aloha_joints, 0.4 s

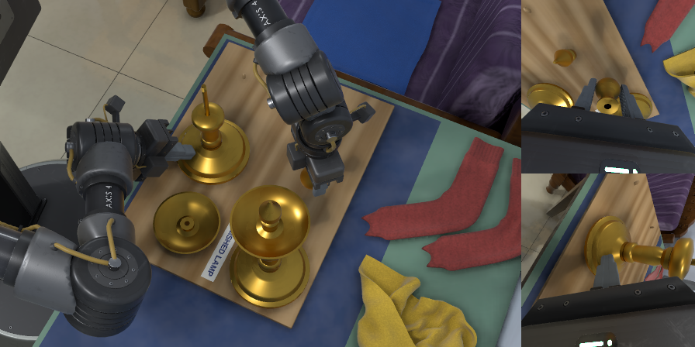R joints 75 4 -110 123 -51 -66 -128, 400 72 829, 51 51 -69, 50 49 72, 0. L joints 96 -4 -117 52 -72 21 3, 632 63 881, 0 0 -100, 57 -82 0, 42. Torso joints 705. Camera 710 -479 1983, -13 42 -90, 96 28 -1
[1.680, -0.070, -2.034, 0.908, -1.257, 0.370, 0.051, 0.38, 1.316, 0.077, -1.916, 2.139, -0.892, -1.144, -2.234, 0.00, 0.705]

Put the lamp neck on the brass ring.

[1.826, 0.054, -2.021, 1.222, -1.246, 0.391, 0.213, 0.29, 1.310, 0.078, -1.921, 2.125, -0.878, -1.132, -2.252, 0.00, 0.705]
